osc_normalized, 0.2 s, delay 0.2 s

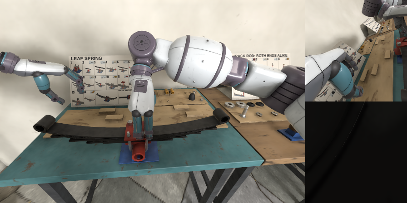R 542 -2 121, -3 1 -100, -98 18 3, 12, tips 22 39 153, 34 75 154, 8 68 151. L 718 299 170, 17 -20 -97, -63 73 -26, 57, tips 21 -19 153, 30 -97 155, 6 -96 155. Base. Head -4 31. Camera 270 -5 392, 85 -6 -52, -7 -100 0

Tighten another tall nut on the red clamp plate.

[0.000, 0.000, 0.000, 0.000, 0.000, 0.000, 0.63, 0.000, 0.007, 0.001, 0.000, 0.000, 0.000, -0.004, -0.048, -0.005, 0.000, 0.000, 0.000, 0.000, 0.000, 0.000, 0.05, 0.000, 0.000, 0.000, 0.000, 0.000, 0.000, 0.000, 0.000, 0.000, 0.000, 0.000, 0.000, 0.000, 0.000]
